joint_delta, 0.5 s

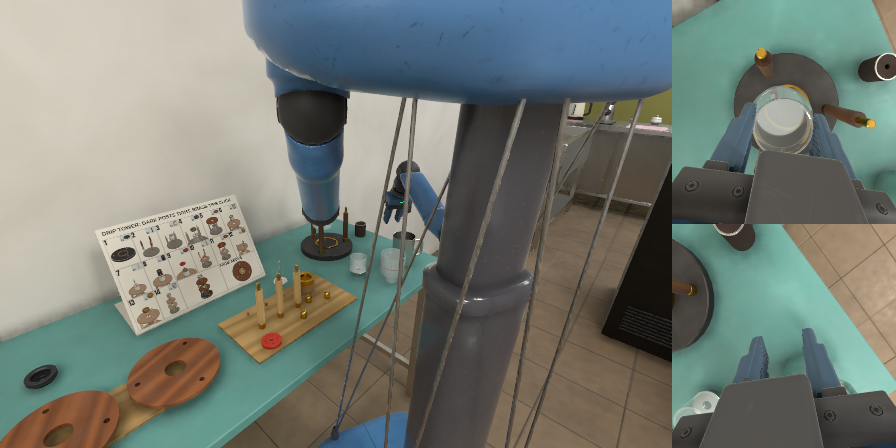R joints 5 10 105 1 -92 -1, 565 -256 146, 38 -2 -93, -6 -100 0, 37. L joints -22 37 70 -3 -84 7, 685 -18 187, 38 -9 -92, -25 -97 -1, 55. Torso joints 662. Base. Camera -473 399 662, 84 -35 -41, -37 -93 1

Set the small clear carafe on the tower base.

R501501499500500500500 L490528348515594478490 B500500500
